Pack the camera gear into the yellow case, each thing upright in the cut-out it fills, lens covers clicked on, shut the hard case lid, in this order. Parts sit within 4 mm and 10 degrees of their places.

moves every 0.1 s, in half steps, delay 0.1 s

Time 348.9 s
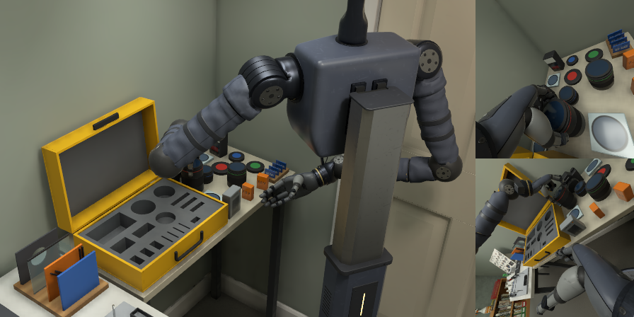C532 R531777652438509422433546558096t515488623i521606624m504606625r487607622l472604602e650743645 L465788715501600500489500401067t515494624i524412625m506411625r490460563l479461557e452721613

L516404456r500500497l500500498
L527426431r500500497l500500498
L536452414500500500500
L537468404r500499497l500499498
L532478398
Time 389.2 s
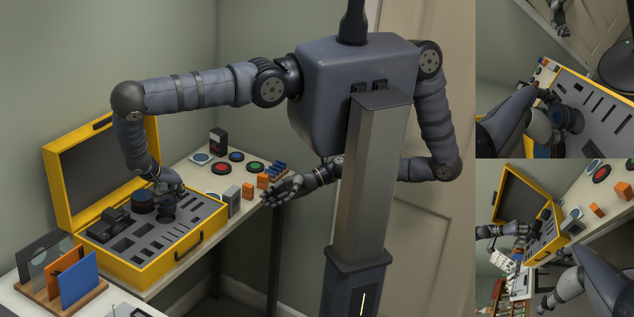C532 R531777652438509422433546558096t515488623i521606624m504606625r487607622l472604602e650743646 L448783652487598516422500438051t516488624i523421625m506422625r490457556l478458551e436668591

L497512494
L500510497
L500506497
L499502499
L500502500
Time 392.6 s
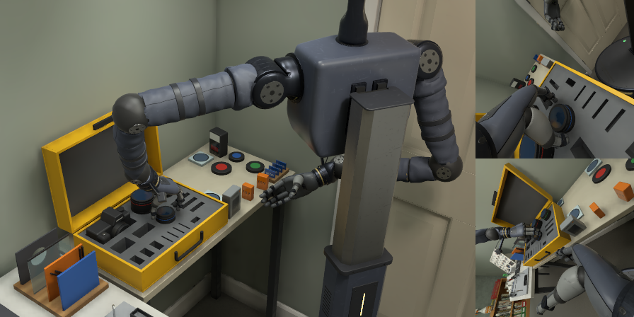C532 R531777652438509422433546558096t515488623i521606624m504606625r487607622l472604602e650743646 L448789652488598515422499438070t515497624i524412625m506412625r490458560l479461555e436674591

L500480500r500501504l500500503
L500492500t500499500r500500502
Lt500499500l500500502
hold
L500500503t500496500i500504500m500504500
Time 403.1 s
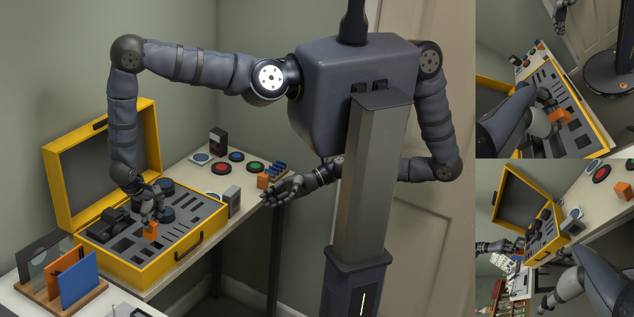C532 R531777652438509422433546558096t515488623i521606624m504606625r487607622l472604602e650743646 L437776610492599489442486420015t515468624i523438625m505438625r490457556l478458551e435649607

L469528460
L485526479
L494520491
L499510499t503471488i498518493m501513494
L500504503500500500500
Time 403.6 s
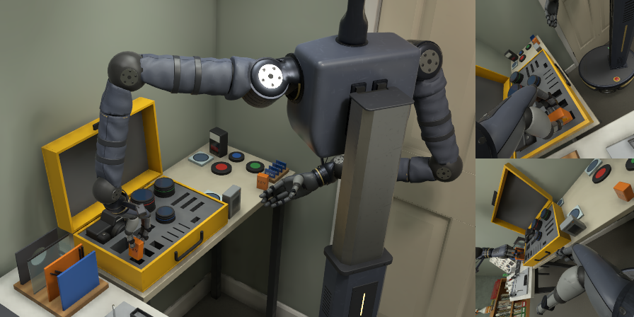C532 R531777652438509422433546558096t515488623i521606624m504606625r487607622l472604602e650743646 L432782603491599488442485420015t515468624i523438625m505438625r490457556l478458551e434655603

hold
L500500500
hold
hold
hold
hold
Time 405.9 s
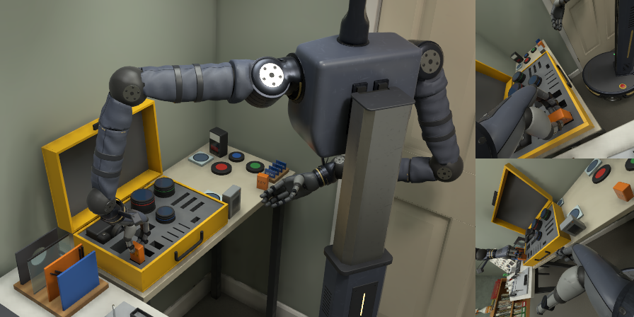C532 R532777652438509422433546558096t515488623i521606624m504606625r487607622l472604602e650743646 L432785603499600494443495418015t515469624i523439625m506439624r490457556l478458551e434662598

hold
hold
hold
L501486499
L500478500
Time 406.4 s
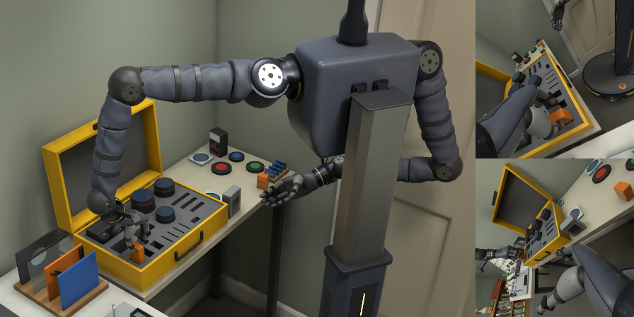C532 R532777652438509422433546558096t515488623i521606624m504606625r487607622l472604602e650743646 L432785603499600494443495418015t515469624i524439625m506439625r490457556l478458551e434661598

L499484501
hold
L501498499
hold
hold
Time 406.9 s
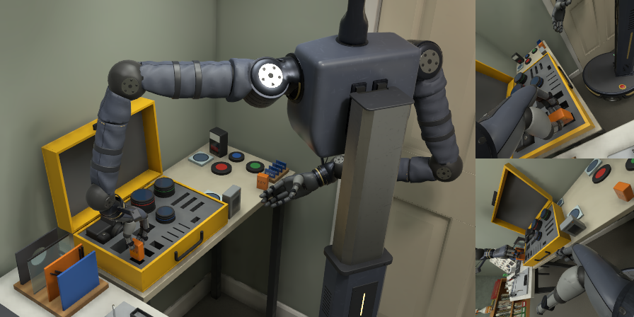C532 R531777652438509422433546558096t515488623i521606624m504606625r487607622l472604602e650743646 L432783602499600494443495418015t515469624i524439625m506439625r490457556l478458551e434659600

hold
L501500501
L503504503500502506500
L503506503
L501508501
L501510499
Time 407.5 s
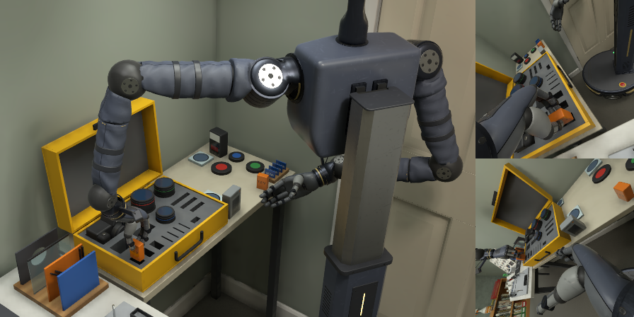C532 R531777652438509422433546558096t515488623i521606624m504606625r487607622l472604602e650743646 L432784603497600494443493418015t515469624i524439625m506439625r490457556l478458551e434659599

L500512500
L500512500
L500510500
L500510500t505469487
L500510500
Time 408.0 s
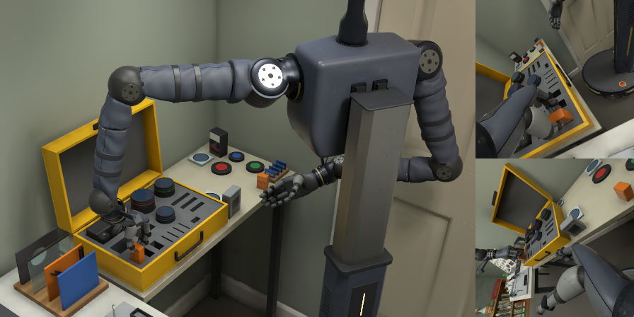C532 R531777652438509422433546558096t515488623i521606624m504606625r487607622l472604602e650743646 L432787603497600494443493418015t515469624i524439625m506439625r490457556l478458551e435662597

L501512499
L500512500
L500510500
L501510501
L501510501
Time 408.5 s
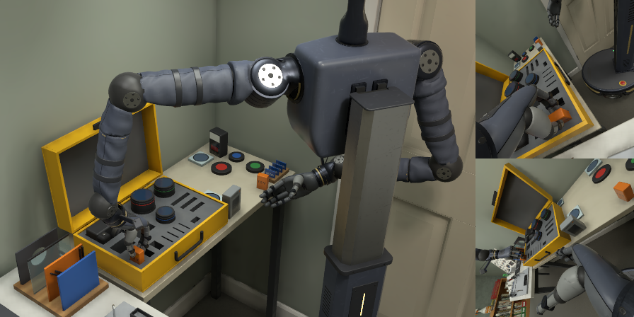C532 R531777652438509422433546558096t515488623i521606624m504606625r487607622l472604602e650743646 L432790603497600494443493418015t516469624i524439625m506438625r490457556l478458551e435665594

L500510500
L500510500
L500512500
L500510500
L501506501
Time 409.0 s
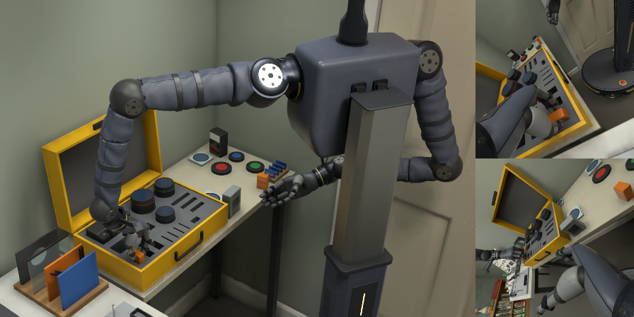C532 R531777652438509422433546558096t515488623i521606624m504606625r487607622l472604602e650743646 L432793603497600494443493418015t516469624i524439625m506438625r490457556l478458551e436668592

L501504501
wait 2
Lt504476492i497512496m499509497
L500500500t501492498i499504499m500503499
Lt500501500i500499500m500499500
L501500499t500502500i501498500m500498500
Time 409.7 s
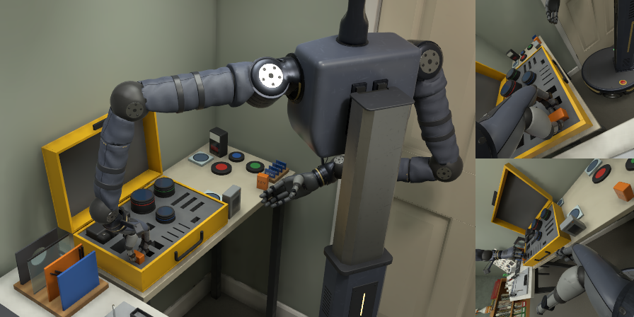C532 R532777652438509422433546558096t515488623i521606624m504606625r487607622l472604602e650743646 L432793603497600494443493418017t516470625i524438625m506438625r490457556l478458551e436668592

L501498499t500503500i500497500m500497500
L500496500t500503500i500496500m500496500
L500492500t500505500i500494500m500494500r500502503l501502502
L500486500r500501503l500501503
L500480500t500502500r500502506l501502506
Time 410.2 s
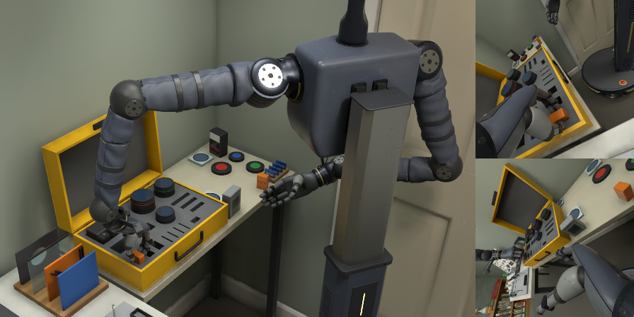C532 R531777652438509422433546558096t515488623i521606624m504606625r487607622l472604602e650743646 L432792603497600494443493418028t515475625i524432625m506432625r490458558l478460552e435667593

L500478500i499499500r500500504
L500486500r500500502l500500503
Lr500500502l500500502
Lr500500502
hold
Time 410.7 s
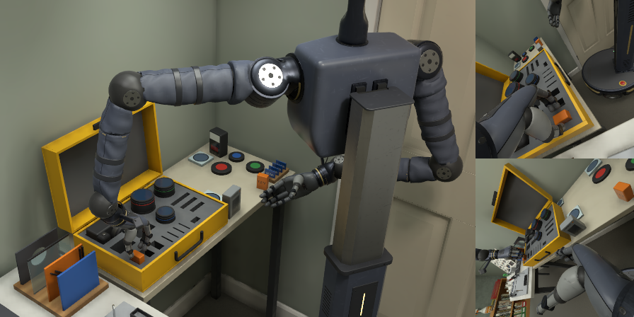C532 R531777652438509422433546558096t515488623i521606624m504606625r487607622l472604602e650743646 L432789603497600494443493418031t515476625i524430625m506430625r490459562l478460558e435664595

Lr500500502l501500501
Lt500504501i500494502m500504498
Lt499514502i497483503m499516487
Lt500526501i495475501m499526468r500501501
Lt500529498i494474497m500519462
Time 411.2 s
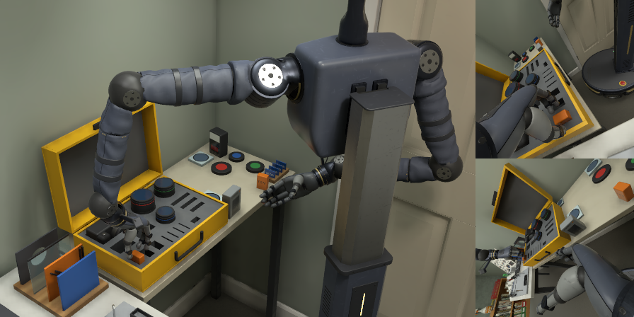C532 R531777652438509422433546558096t515488623i521606624m504606625r487607622l472604602e650743646 L432789603497600494443493418045t515490627i521413628m505448610r490459566l479461559e435664595

Lt500522496i494481495m501508470
Li496490497m501501481
hold
Lm500501495
hold
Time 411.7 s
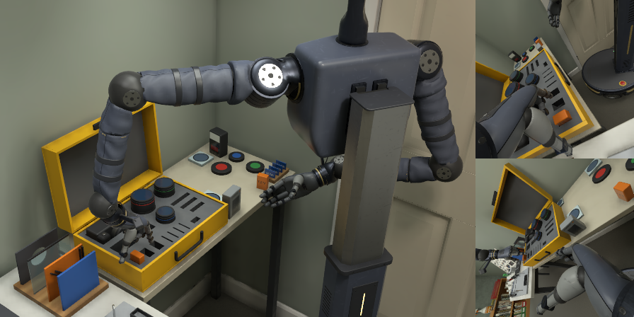C532 R531777652438509422433546558096t515488623i521606624m504606625r487607622l472604602e650743646 L432789603497600494443493418072t515512623i515395624m506457575r490460566l479461559e435664595

Lm500500499
hold
L501500501e504500490
Le506500486
hold
Re501502499 Le503498489
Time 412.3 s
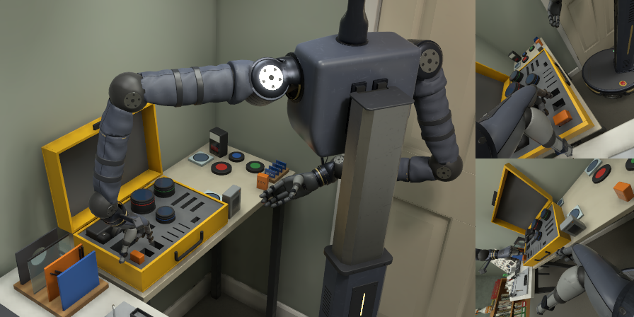C532 R531777652438509422433546558096t515488623i521606624m504606625r487607622l472604602e650743646 L432789603497600494443494418072t515512623i515395624m506456574r490460566l479461559e435664594

hold
Re501500501 Le504500487
hold
Re500500500 Le504500487
hold
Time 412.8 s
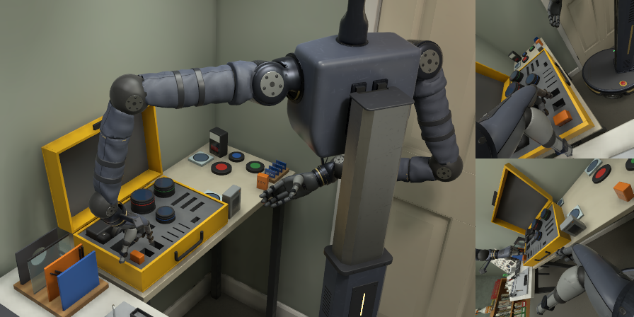C532 R531777652438509422433546558096t515488623i521606624m504606625r487607622l472604602e650743646 L432789603497600494443493418072t515512623i515395624m506456574r490460566l479461559e436664590

hold
Re500500500 Le504500490
L504492507t500486502i500508502
L513480521t500483502i500511502
L527474538499500499500t500485501i500512501
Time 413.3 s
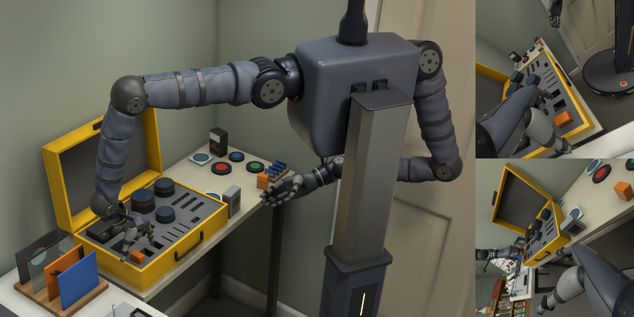C532 R531777652438509422433546558096t515488623i521606624m504606625r487607622l472604602e650743646 L433787605497600494443494418057t515501625i515402626m506456574r490460566l479461559e437662589

L542476571497502497500t500489500i500511500
L553482591499502496500t500489500i500510500
L556486594499500496500t500487500i500510500
L557490592499500496500t500488500i500510500
L559492591499500496500t500491500i500511500
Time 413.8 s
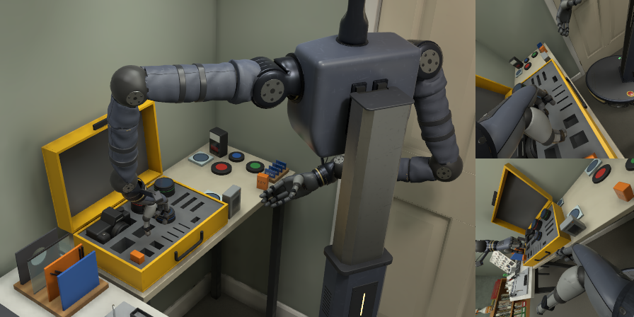C532 R531777652438509422433546558096t515488623i521606624m504606625r487607622l472604602e650743646 L446783627500600492442494419030t515483625i515419626m506456574r490460566l479461559e437658590

L559492588499500496500t500491500i500512500
L556494582499500496500t500491500i500513500
L553496577499500496500t500490500i500514500
L548498568500500494500t501497499i501506499
L542496560t501486496i502515495m500500498r500500498l500500498
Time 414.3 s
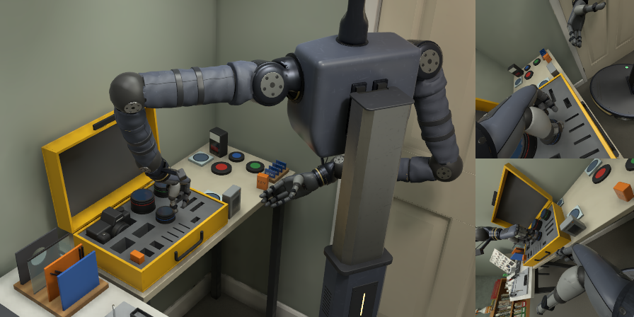C532 R531777652438509422433546558096t515488623i521606624m504606625r487607622l472604602e650743646 L460781646503600491441494419009t515470625i515437626m506456574r490460566l479461559e436664593

L541496558500500497500t500499499i500504499m500500501r501500500l500500501
L546498564500498497500t501490497i502511497m500500499r500500499l500500499e514578477
L553500571499498496500t502484494i503517493m500500497r500500497l500500498e516590490
L560498581t500503501i499497501m500500501r500500501l500500501e518600504
L563498584497500497500t500496499i500503499m500500499r500499500l501500500
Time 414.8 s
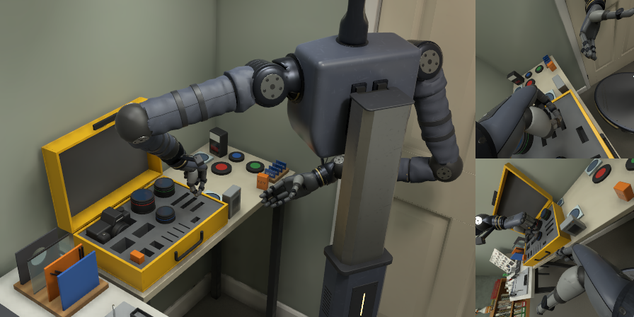C532 R531777652438509422433546558096t515488623i521606624m504606625r487607622l472604602e650743646 L473781663507599490441496419000t516460621i517450622m506456572r490460564l478461558e438681589

L567500585497500497500t499507503i498491503m500500502r500500502l500500502
L569500587499500496500t500498500i500501500m500500499r499500500l500500499
L570500585499500496500t500504502i499493502m500500502r500500501l500500501
L570500585499500496500t500502501m500500501r500500501
L570502585499500496500
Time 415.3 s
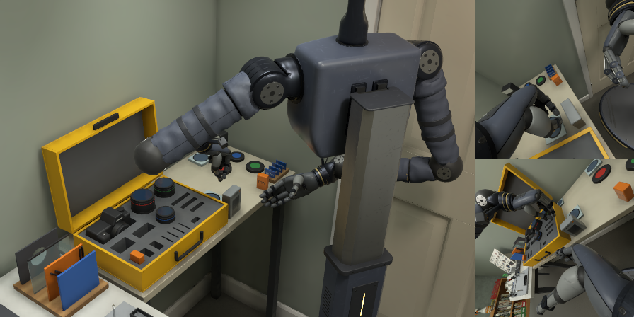C532 R531777652438509422433546559096t515488623i521606624m504606625r487607622l472604602e650743646 L494781689511599488441497419000t515465624i516443625m506456574r490460566l479461559e448715603

L570504585499500496500
L569504584499500496500
L569504584501500496500e545544585
L569506584501500496500
L569508584499500496500
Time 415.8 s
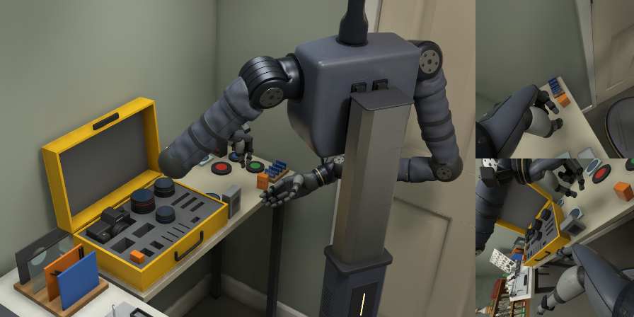C532 R531777652438509422433546558096t515488623i521606624m504606625r487607622l472604602e650743646 L512782712515598487441498419002t515466624i516441625m506456574r490460566l479461560e461730626

L570510585499500496500
L569510587500500497500
L567514585500500497500
L566518584500500497500
L565528582500500497500e565494582
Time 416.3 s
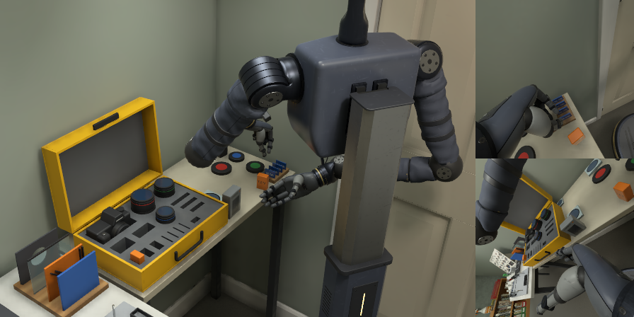C532 R531777652438509422433546558096t515488623i521606624m504606625r487607622l472604602e650743646 L529785732518597485440499420002t515466624i516441625m506456574r490460566l479461560e475734645

L562538580501500496500e566484581
L548546565e563486567
L532552544501498499500
L518548524
L507536510
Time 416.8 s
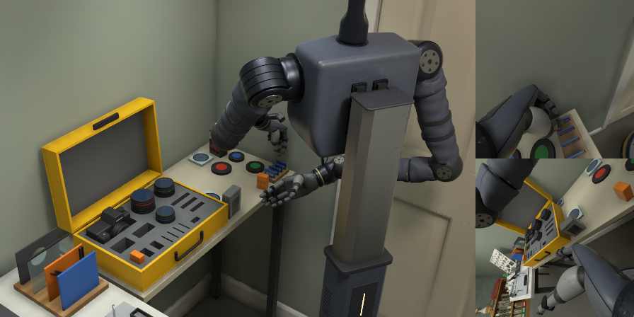C532 R532777652438509422433546558096t515488623i521606624m504606625r487607622l472604602e650743646 L543797749521597484440499420002t515466624i516441625m506456574r490460566l479461560e492731665

L500520503
hold
L500502500500500500500
hold
hold
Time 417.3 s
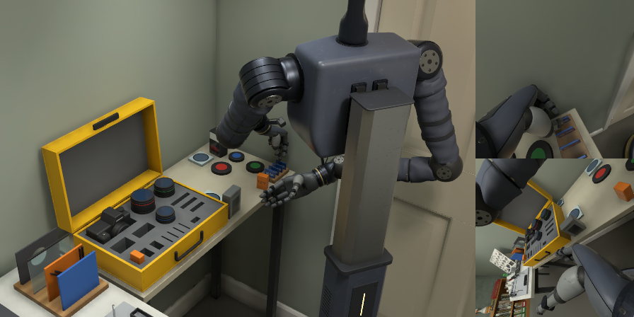C532 R531777652438509422433546558096t515488623i521606624m504606625r487607622l472604602e650743646 L543801750521597484440500420002t515466624i516441625m506456574r490460566l479461560e496731667

L499506499501500499500
L497514500503500497500
L497522500
L500528500
L500526500
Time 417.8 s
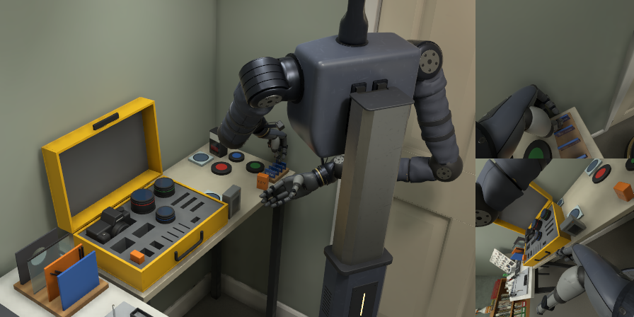C532 R531777652438509422433546558096t515488623i521606624m504606625r487607622l472604602e650743646 L543805750522597486440501420002t515466624i516441625m506456574r490460566l479461560e499731667

L500516500
hold
L500502500
hold
hold
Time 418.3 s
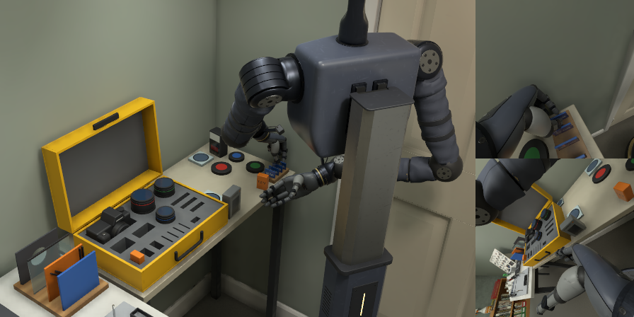C532 R531777652438509422433546558096t515488623i521606624m504606625r487607622l472604602e650743646 L543807750522597486440502420002t515466624i516441625m506456574r490460566l479461560e500731668

Lt500499500
L499498499t500494500i500503501
hold
Lt500495500i501505500
Lt500495500i501507499
Lt500496498i501506498
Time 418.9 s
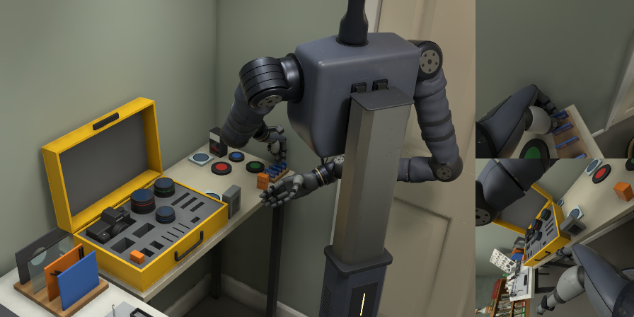C532 R531777652438509422433546558096t515488623i521606624m504606625r487607622l472604602e650743646 L542807750522597486440502420000t515461625i516444626m506456574r490460566l479461560e500731668

L501496499t501491496i502510496m500500497r500500497l500500498
L501486499t502485494i503514494l501500497
L500472500i502513495m500500497r500500497
L499454499t501486495m500500497r500500497l501499497
L500444492m500500497r500500497
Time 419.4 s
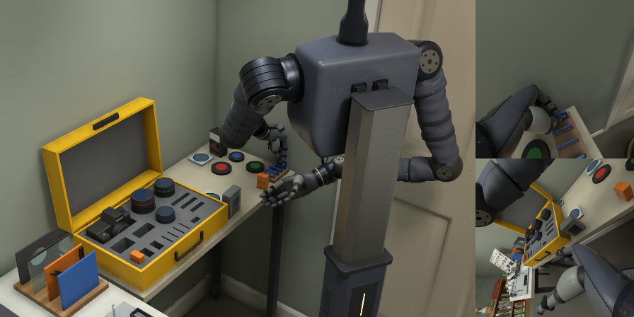C532 R531777652438509422433546558096t515488623i521606624m504606625r487607622l472604602e650743646 L543803750522597486441502420000t515459624i517446625m506456571r490460563l479461557e496732666

L510436465m500500497r500500497l500500498
L519432436m500500497r500500497l500500498
L525438414
L525450403t503487495m500500497r500499497l500499498e482536416
L515458398e508546402
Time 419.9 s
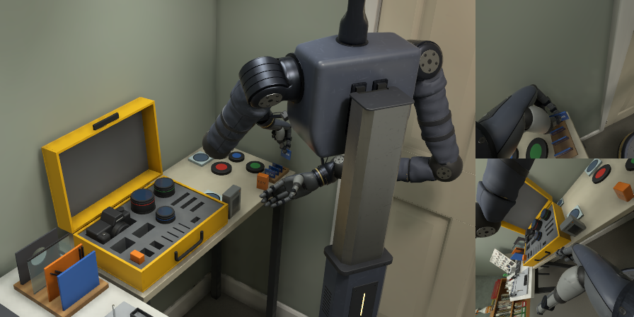C532 R531777652438509422433546558096t515488623i521606624m504606625r487607622l472604602e650743646 L546787738521597486441502420000t514459624i517446625m506456567r490460559l479460554e486735655

L499460400m500500497l500499498e519544394
L478462401e520536393
L457466405m500499498r499499499l500499499e522528394
L437474413e515516401
L427478420e488500411
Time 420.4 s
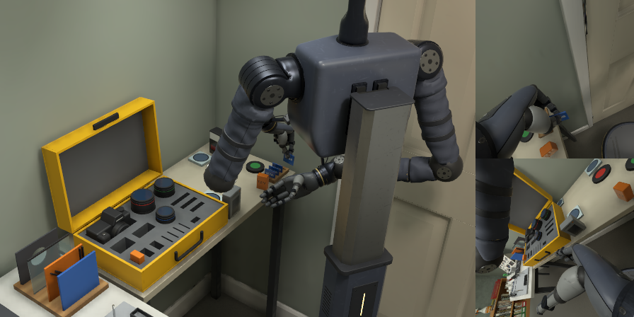C532 R532777652438509422433546558096t515488623i521606624m504606625r487607622l472604602e650743646 L541776709522597487441502419000t515459624i517446625m506455563r490459556l478458551e490746622

L420482427r500498499
L414484430497500500500
L411488433
L410490434
L410492434
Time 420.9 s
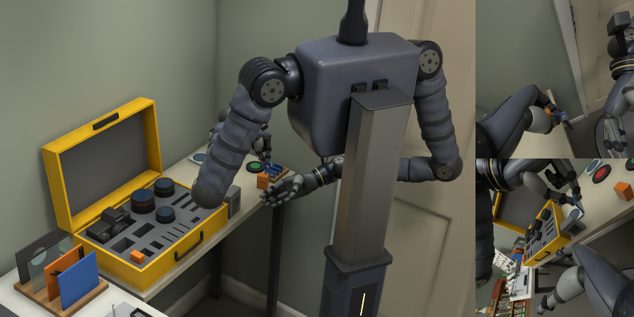C532 R531777652438509422433546558096t515488623i521606624m504606625r487607622l472604602e650743646 L519771690522597486441502419000t515459624i517446625m506455563r490457556l478458551e477739600

L411492433
L413496434499500501500
L414498433
L414500430
L416502429
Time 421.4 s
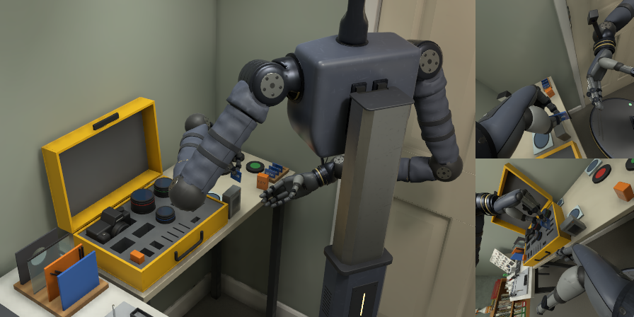C532 R531777652438509422433546558096t515488623i521606624m504606625r487607622l472604602e650743646 L495769672522597486441501419000t515459624i516446625m506455563r490457556l478458551e466723580

L417506427
L417508427
L418512426
L423514425
L424518423
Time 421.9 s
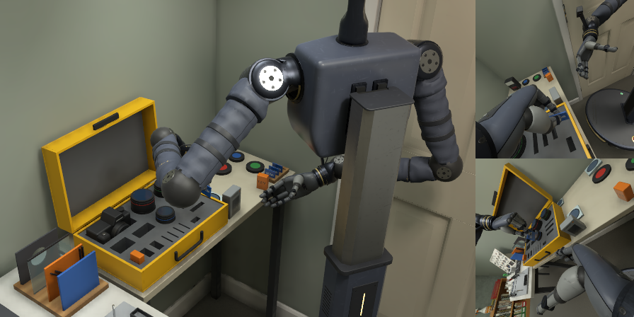C532 R531777652438509422433546558096t515488623i521606624m504606625r487607622l472604602e650743646 L473771652522597486441501419000t515459624i516446625m506455563r490457556l478458551e467711566

L425524422
L430532420e516492482
L435538423t504487495e511498489
L449542440e506502497
L463542457e501506504
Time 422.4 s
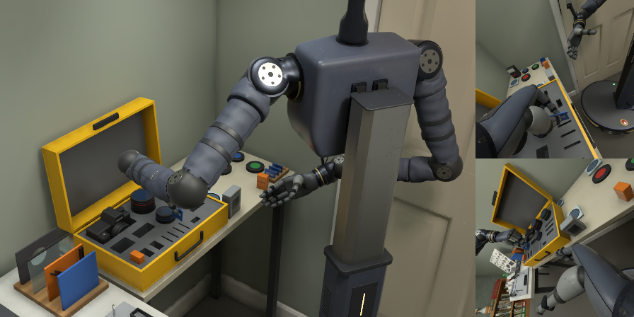C532 R531777652438509422433546558096t515488623i521606624m504606625r487607622l472604602e650743646 L454779632522597486441501419000t515459624i516446625m506455563r490457556l478458551e470709561

L482536476e500508506
L492526489e500508506
L499514496
L501508499499500501500
hold
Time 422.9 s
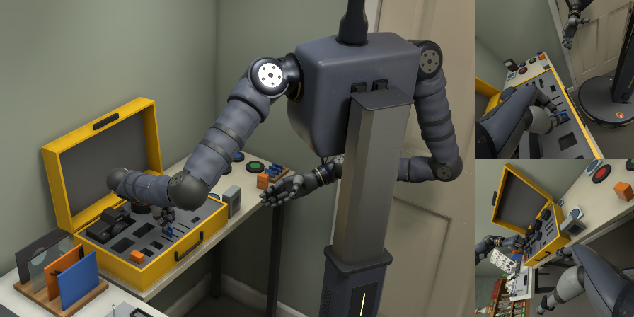C532 R531777652438509422433546558096t515488623i521606624m504606625r487607622l472604602e650743646 L450787627521597485441501419000t515459624i516446626m506455563r490457556l478458551e470710563

hold
hold
L499500499504496501500
L499502496511492503500
L500504494517488503500
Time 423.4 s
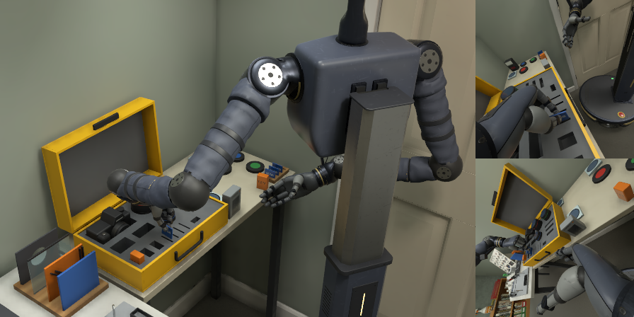C532 R531777652438509422433546558096t515488623i521606624m504606625r487607622l472604602e650743646 L450787627521597489444503418000t515459624i516446626m506455563r490457556l478458551e473711561

L500506492517486503500
L500506494514490503500
L500506497
L500506500
L500506500500500500500
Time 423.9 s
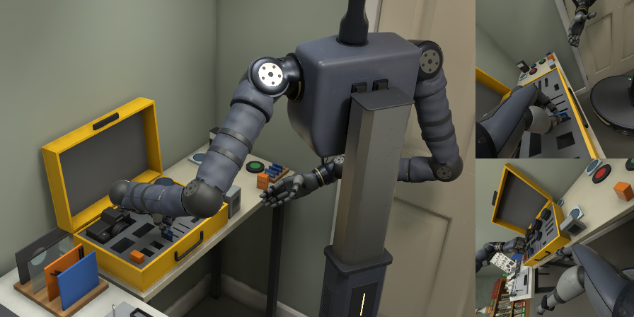C532 R531777652438509422433546558096t515488623i521606624m504606625r487607622l472604602e650743646 L450789626519598500449510414000t515459624i516446626m506455563r490457556l478458551e479713559

L501506499
L503506497
L503506500499500499500
L500506500497500494500
L497508503496500493500
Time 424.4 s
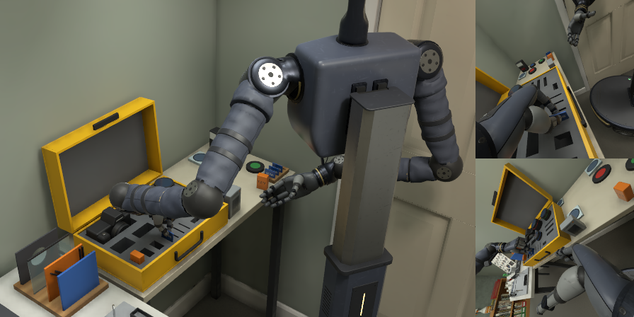C532 R532777652438509422433546558096t515488623i521606624m504606625r487607622l472604602e650743646 L451790626520598500449510414000t515459624i516446626m506455563r490457556l478458551e479714560

L497510503494500494500
L497510503494500494500
L496510501496500493500
L497510503496500493500
L497508503496500496500
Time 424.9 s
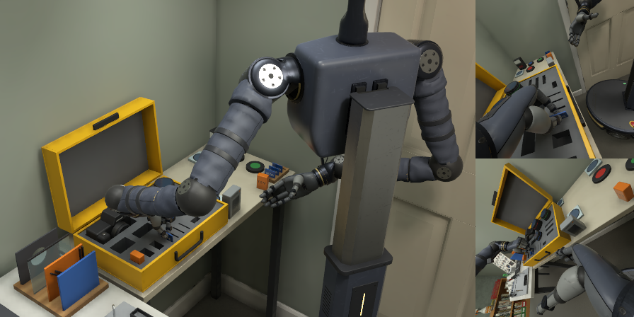C532 R531777652438509422433546558096t515488623i521606624m504606625r487607622l472604602e650743646 L450793626527596495450510414000t515459624i516446626m506455563r490457556l478458551e474715564

L499506501
L500504500
hold
hold
hold
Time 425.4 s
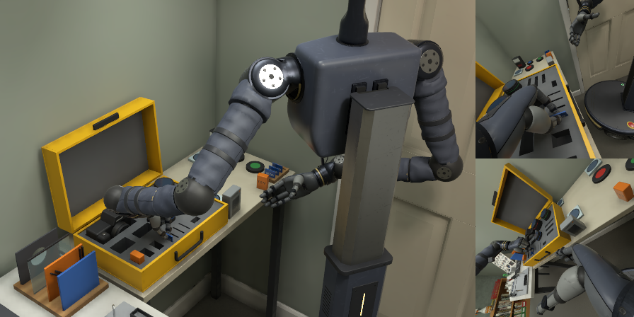C532 R532777652438509422433546558096t515488623i521606624m504606625r487607622l472604602e650743646 L450794626528596494450509414000t516459624i517446626m506455563r490457556l478458551e474716565

Lt502492497i501509496
L500500500t500498499i500502499
Lt500501500i500499500
L500498500t500502500i500498500
Lt501503500i500497500
L501494501t500505500i499495500m500500501r500501501l500500501
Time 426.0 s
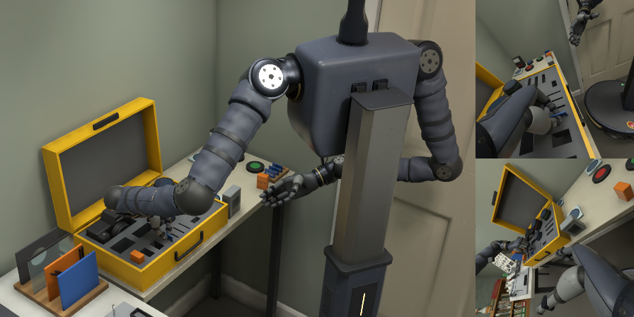C532 R531777652438509422433546558096t515488623i521606624m504606625r487607622l472604602e650743646 L449794626528596494450509414000t515461624i516444625m506455563r490457556l478458551e474716564

L504482507500502500500t500505500i499495500m500501505r500502504l501502503
L513472516501506499500m500501504r500501503l500501503
L534474540503518500500t500503500m500501507r500502506l501502505
L553482565504530504500m500500504r500501504l500501503e486510520
L562488580506536506500m500499504r500500504l500500502
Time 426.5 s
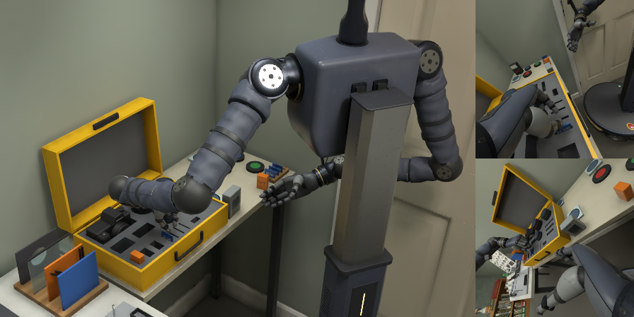C532 R531777652438509422433546558096t515488623i521606624m504606625r487607622l472604602e650743646 L456788634526596492439510421005t515467624i515439625m507456570r490460562l478461556e472715565

L565492582507536504500m500500502r500500502l500500502
L563494581507536504500m500500502r500500502
L565494580506534503500m500500502r500500502
L565494580506534503500r500500502l501500501e484534564
L565496580507536504500m500500502l501500501e490540572
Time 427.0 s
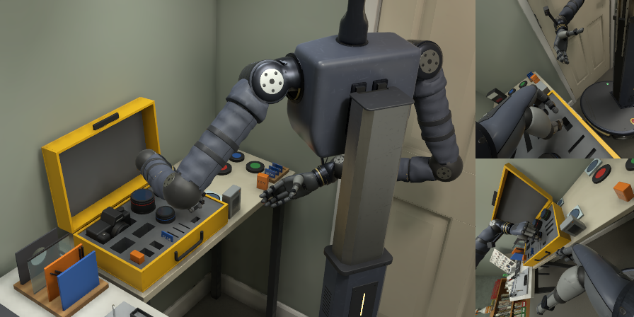C532 R531777652438509422433546558096t515488623i521606624m504606625r487607622l472604602e650743646 L472787654519598490418510443005t515468624i515439625m507456573r490459565l478461558e466720576

L566498581507536504500e494540579
L565498580507534504500e498540583
L563498581507534504500e504540589
L565500580507536504500e511538596
L565500580507536504500
